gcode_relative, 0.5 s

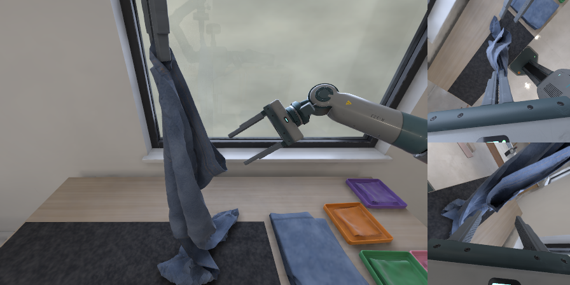R 601 -82 511, -8 83 -55, 63 47 61, 84. L 516 97 778, 0 0 -100, -66 -75 0, 4. Base. Head 0 32. Camera 147 -1 812, 85 0 -53, 0 -100 0

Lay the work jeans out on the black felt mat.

T1 G91 G1 X-5.8 Y2.7 Z-0.1 A0.6 B-2.7 C0.7 S83.8
T2 G91 G1 X0.1 Y0.5 Z-0.2 A0.0 B0.0 C0.0 S0.0
